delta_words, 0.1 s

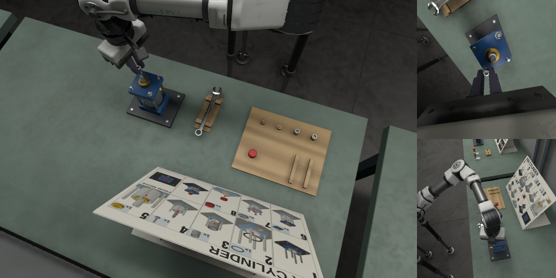R -219 588 411, 0 100 1, -57 1 -82, 12. Base. Camera 747, -5 94 33, 100 5 0

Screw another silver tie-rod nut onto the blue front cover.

R down 4 close 12
